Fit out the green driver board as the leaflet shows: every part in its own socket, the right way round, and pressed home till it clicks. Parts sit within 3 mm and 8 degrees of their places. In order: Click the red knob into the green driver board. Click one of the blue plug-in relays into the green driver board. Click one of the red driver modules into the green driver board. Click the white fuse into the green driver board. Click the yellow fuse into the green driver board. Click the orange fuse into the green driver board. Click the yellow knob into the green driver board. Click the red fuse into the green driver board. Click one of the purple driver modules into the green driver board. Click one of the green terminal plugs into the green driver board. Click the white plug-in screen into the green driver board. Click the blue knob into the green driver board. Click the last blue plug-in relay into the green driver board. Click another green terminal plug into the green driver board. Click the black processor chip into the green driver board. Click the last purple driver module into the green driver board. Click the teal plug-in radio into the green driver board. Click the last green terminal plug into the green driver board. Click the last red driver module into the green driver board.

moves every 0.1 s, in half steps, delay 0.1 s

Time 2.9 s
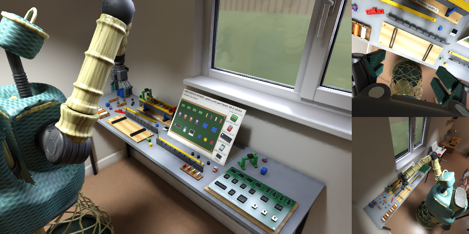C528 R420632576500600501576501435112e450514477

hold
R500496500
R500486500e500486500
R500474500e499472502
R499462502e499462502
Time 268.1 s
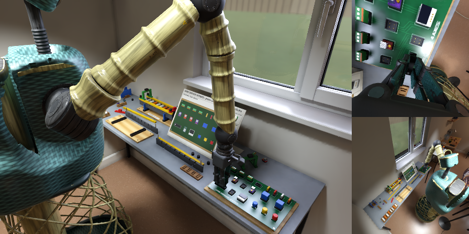C528 R548681444500600500428500431014e521507434

R500506503
R499506504
R496506502
R496502499
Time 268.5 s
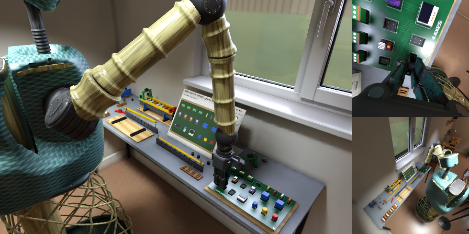C528 R549682443500600500428500431014e522507435

R497506498
R500510497502498501500
R498518499
R499524502
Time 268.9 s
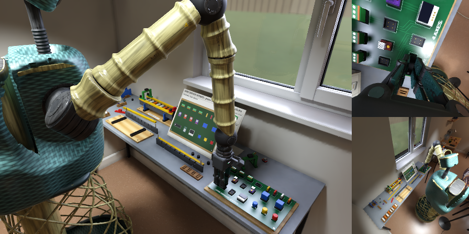C528 R548682443501600501428501431014e522508434

hold
R499520502
R499508502
R499494502
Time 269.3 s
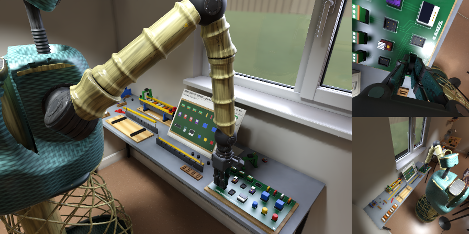C528 R548682443501600500428501430014e522508435

R499492502
hold
hold
R499492502500500500512
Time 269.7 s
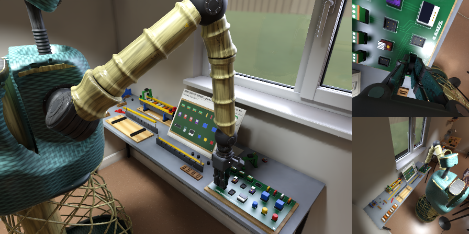C528 R549682443501600500428501430014e522508435

hold
hold
hold
hold
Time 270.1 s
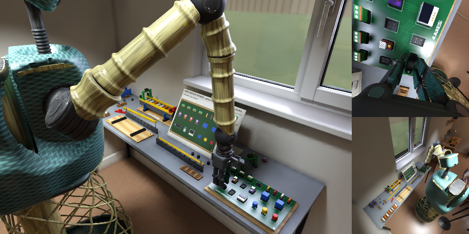C528 R548681444501600500428501430026e521507435

R500500500
hold
hold
hold
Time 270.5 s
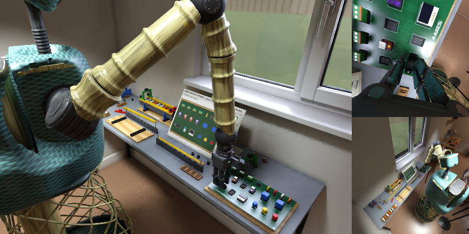C528 R548681443501600500428501430026e521507435

R500476500
R499448502500500500497e471458479
R494420508500496500500e452438475
R491406519500490500500
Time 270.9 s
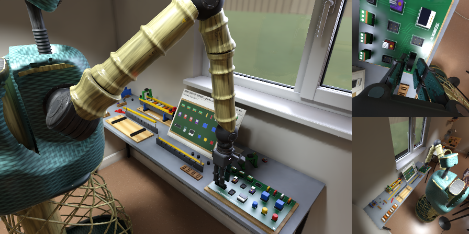C528 R548674444501600501428501430023e515499431

R488412541499480502500
R480430557499470502500
R479446566500464500500
R478454568500462500500
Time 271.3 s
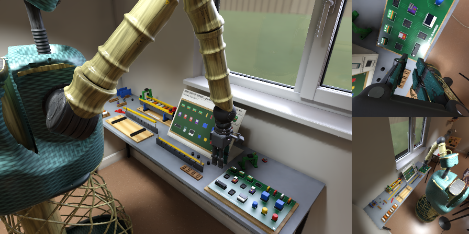C528 R546658451500600500439501421023e505489431

R477458570500462500500
R478458571500462500500
R479458569499464502500
R478460568500464503500
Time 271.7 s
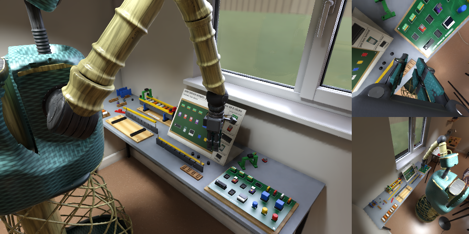C528 R541648467501600500464501407023e497483435

R478464561502466501500e484488491
R482468551500472500500e489490492
R489478536500480500500e494494495
R494488522502488501500e497498498
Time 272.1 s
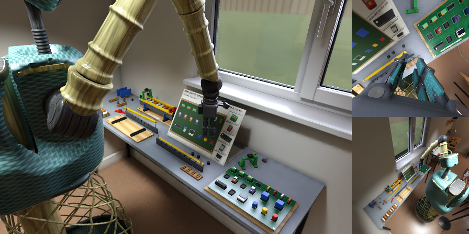C528 R536640480501600500488500401023e492480436

R497494510502494501500e500500497
Re501500496
hold
hold
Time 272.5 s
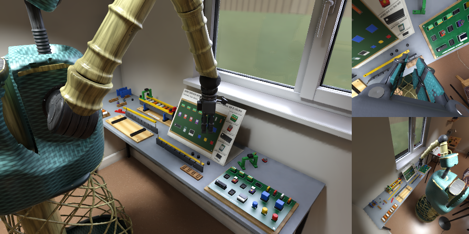C528 R535638483500600500494500400023e491479435

hold
B500500505
B500500515
R499500502 B500500526
